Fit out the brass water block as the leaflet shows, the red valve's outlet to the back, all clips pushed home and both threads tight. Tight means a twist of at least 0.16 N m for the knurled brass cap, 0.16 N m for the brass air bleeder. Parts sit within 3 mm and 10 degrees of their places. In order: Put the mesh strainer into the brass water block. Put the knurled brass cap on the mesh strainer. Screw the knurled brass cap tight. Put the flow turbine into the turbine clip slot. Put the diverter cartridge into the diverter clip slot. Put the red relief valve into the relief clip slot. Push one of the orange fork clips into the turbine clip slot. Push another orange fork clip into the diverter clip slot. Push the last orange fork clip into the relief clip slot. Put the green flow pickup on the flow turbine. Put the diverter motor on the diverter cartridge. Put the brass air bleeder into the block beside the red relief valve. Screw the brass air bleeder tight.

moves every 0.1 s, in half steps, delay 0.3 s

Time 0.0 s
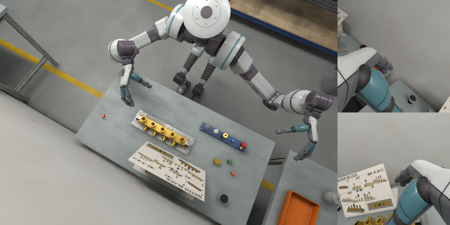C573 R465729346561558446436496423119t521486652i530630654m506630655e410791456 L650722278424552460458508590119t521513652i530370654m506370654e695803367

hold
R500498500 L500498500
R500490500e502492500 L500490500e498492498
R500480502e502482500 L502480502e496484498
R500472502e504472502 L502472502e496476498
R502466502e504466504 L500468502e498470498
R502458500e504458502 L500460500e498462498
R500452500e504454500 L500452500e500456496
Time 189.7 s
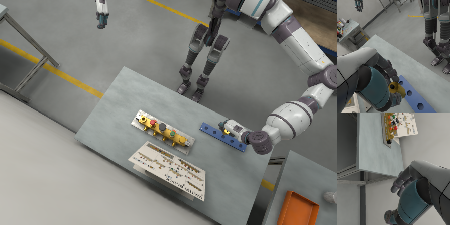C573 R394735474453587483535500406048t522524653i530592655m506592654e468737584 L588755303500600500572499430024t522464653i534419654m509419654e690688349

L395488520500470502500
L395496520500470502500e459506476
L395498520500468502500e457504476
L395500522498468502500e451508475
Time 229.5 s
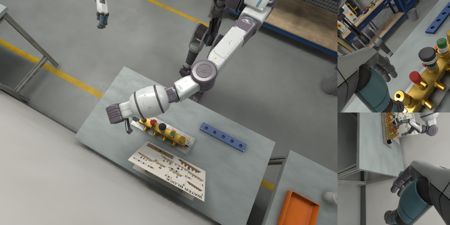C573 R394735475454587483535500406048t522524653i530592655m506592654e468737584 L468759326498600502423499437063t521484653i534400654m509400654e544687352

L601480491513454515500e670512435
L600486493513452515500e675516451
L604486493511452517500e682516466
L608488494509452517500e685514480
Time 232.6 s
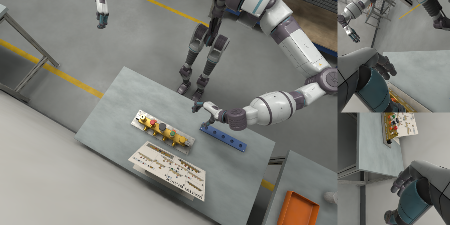C573 R394735474453587483535500406048t522524653i530592655m506592654e468737584 L549750321455587479543500410075t521489653i534394654m509394654e684688345

done
